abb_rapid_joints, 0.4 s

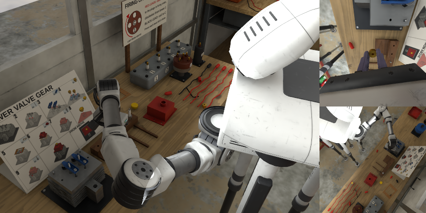R joints -68 109 78 127 67 88 -149, 603 3 173, 0 -1 -100, 100 -3 0, 21. Torso joints 644. Base. Camera 256 667 957, 20 -74 -64, -95 -30 5
MoveAbsJ [-68.3,108.9,78.0,127.2,67.5,87.5,-148.6], vmax, fine, tool0;
g_MoveTo 21.3;
Set_torso [643.8];
Set_base [0.0,0.0,0.0];

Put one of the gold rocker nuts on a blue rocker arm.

MoveAbsJ [-73.0,111.8,80.5,114.2,66.2,89.3,-155.0], vmax, fine, tool0;
g_MoveTo 12.0;
Set_base [-0.2,-0.1,0.0];
